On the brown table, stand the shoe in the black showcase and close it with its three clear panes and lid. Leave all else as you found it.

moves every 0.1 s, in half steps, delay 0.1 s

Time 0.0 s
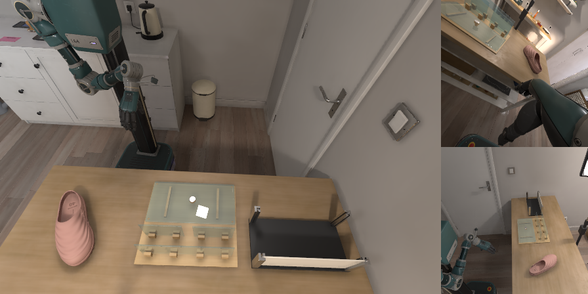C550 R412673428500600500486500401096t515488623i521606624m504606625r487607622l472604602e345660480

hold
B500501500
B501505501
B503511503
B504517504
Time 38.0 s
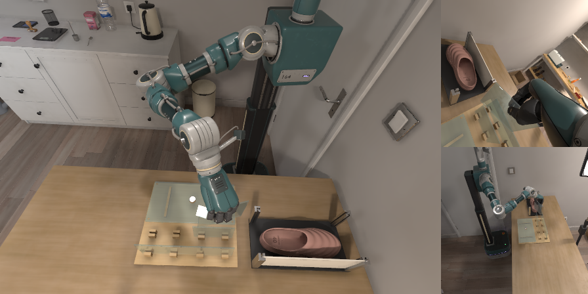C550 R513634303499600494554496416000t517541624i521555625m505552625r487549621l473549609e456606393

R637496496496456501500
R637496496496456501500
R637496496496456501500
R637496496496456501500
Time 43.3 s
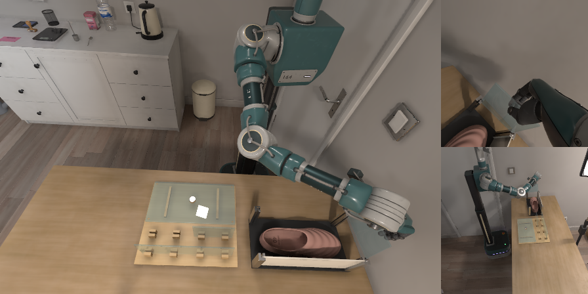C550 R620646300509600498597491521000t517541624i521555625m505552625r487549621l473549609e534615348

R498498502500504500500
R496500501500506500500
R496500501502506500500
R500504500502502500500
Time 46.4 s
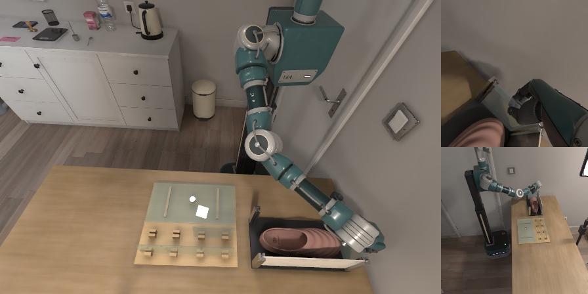C550 R619674298508600502598492519000t517541624i521555625m505552625r487549621l473549609e541622352

Rt502527487i499483493m500492496
Rt501510497i500494498m500497499r500499500
Rt500499500i500501500m500501500r500501500l500501500
Rm500501500r500502500l500502500
Rt499499500i499502500m500502500r500503500l500503500
Rt499499500i500502500m500502500r500503500l500503500
Rt499495500i500505500m500507500r500507500l500506500
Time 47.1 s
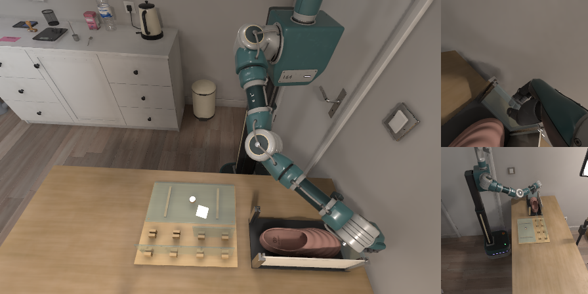C550 R619673298508600502598492519002t517539624i521557626m505554625r487551621l473550609e541622352

Rt498489500i500507500m500510500r500512500l499513500
Rt498491500
Rt499495500m499505500r500507501l500508500
Rl500505500
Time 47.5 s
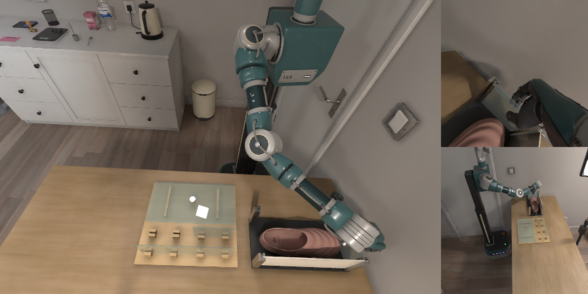C550 R619674298508600502598492519019t516530624i521564626m505563625r487562621l472562609e541622352

hold
hold
hold
R500496502
R500480502
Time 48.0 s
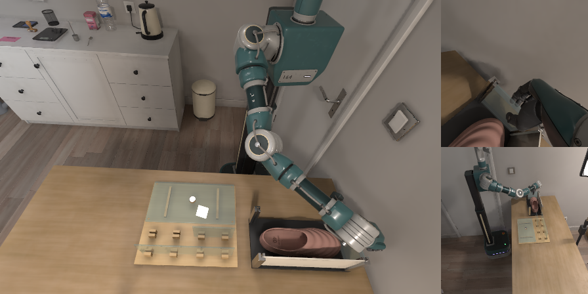C550 R619674298508600502598492519021t515529624i521565626m504565625r487565622l472567609e541622352

R500458502e490482488
R500432502
R494418503500502500500
R472418505502514500500
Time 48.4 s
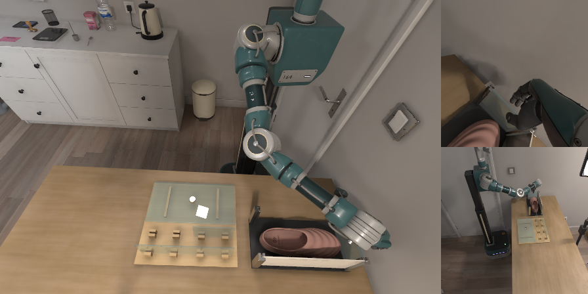C550 R619666298508600502598492519021t515529624i521565626m504565625r487565622l472567609e538620350

R442430506502528502500
R412458507502540502500
R394484510502548502500
R388500511503552504500
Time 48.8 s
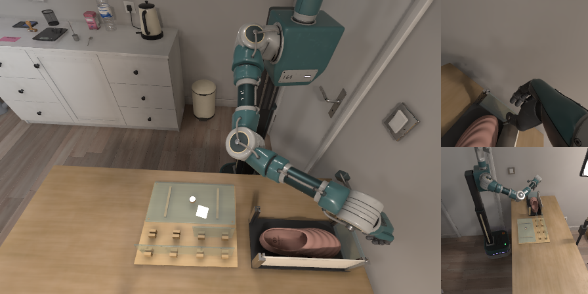C550 R608651299508600501600492501021t515529624i521565626m504565625r487565622l472567609e523621351

R390502509503554504500
R392502509503554504500
R390500509503552504500
R390500509503552504500
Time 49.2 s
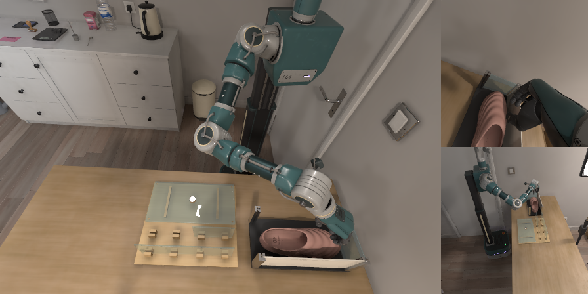C550 R584652300506600500593494463021t515529624i521565626m504565625r487565622l472567609e499625360

R390500509503552504500
R390502509503552504500
R390502509501554504500
R390500509501554504500e430478555
